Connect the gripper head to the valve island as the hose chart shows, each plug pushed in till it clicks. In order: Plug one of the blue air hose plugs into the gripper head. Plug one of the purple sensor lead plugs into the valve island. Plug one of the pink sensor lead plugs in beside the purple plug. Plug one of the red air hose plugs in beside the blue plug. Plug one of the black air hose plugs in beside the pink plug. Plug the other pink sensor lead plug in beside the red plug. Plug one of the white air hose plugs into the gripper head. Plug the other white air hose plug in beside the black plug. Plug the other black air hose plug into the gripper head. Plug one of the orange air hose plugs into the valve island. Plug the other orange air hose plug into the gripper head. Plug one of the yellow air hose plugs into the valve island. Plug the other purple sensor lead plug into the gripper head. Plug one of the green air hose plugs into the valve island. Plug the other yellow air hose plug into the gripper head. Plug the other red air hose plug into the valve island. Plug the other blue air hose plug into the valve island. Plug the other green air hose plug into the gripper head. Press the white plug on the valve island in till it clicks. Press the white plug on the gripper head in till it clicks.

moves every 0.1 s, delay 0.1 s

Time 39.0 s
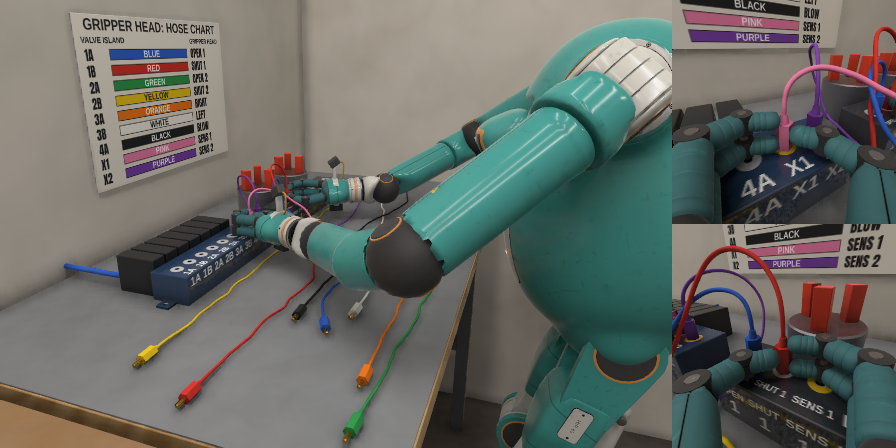C519 R471580541401503487487496599007t500487629i512511631m488511631e590554585 L455582502435506576576508565007t500513629i512489631m488489630e520557392

hold
R500503500t500512492i500489494m500489494 L500503499t500489492i500510494m500510494
R501502500t500504497i500496498m500496498 L500502499t500496497i500504498m500504498
R503501501t500499500i500501500m500501500 L501501498t500501500i500499500m500499500
R506500501t500498500i500502500m500502500 L503500495t500502500i500498500m500498500
R512498502t500497500i500504500m500504500 L507497491t500503500i500496500m500496500
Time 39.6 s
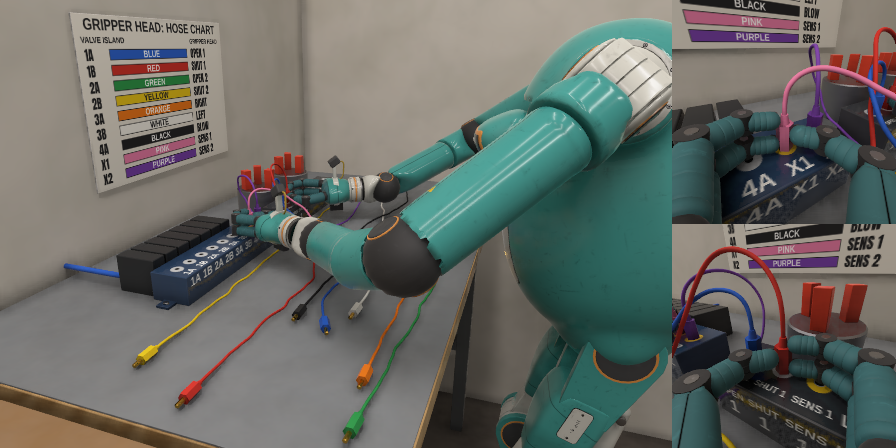C519 R472580541401504487486496599009t500486629i512512631m488512631e591554586 L455582501435507576576508565009t500514629i512488631m488488630e520556390

R518495503500499499500t500496500i500504500m500505500 L511495486499501500500t500504499i500495500m500495500
R525493506501496497500t500496500i500505500m500505500 L514493481498505499500t500503500i500495500m500495500
R531493511502492495500 L514492477498509499500
R536493516504488492500 L513490473497515498500t500501501
R539492519505485490500 L513490472495519497500
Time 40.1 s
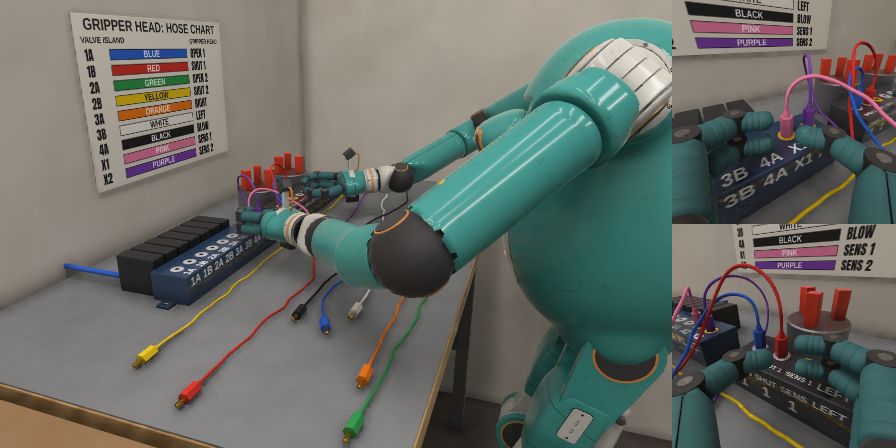C519 R483577544402508481480495598019t500482629i512517631m488517631e600547594 L461578493440509580580509559018t500518629i512483631m488483630e521551380

R534493518504485491500 L510492474495517497500
R528496515503487492500 L506496476495514497500
R524497514503488492500i500500499 L505498478495513498500
R527495516504487491500 L506495478495516498500
R536495520506483488500e533495504 L508493474494520496500
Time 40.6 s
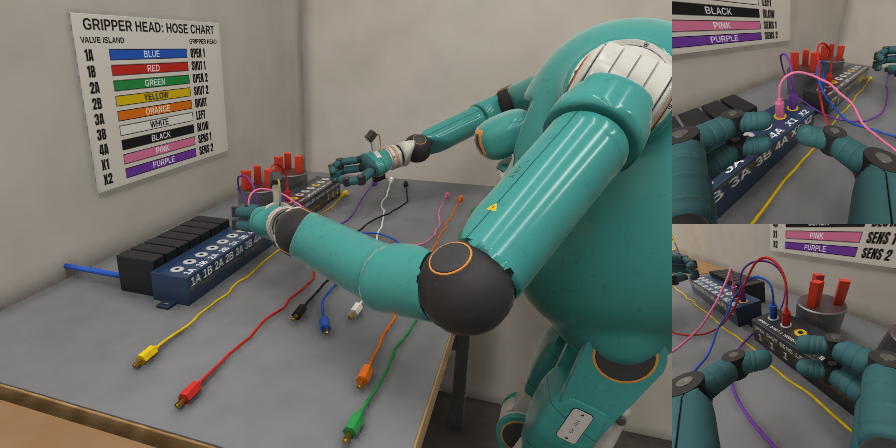C519 R502573554414527457454493588020t500481629i512518631m488518631e622535604 L467574478469521593595508530020t500519630i512482631m488482630e534556367

R542493523507481487500 L511491469493523496500
R544492523507480486500 L512493468490523497500
R545493523509481485500 L512497468485520498500
R547496525514483484500 L513502468478516500500
R549500525520486483500 L514508467471513503500
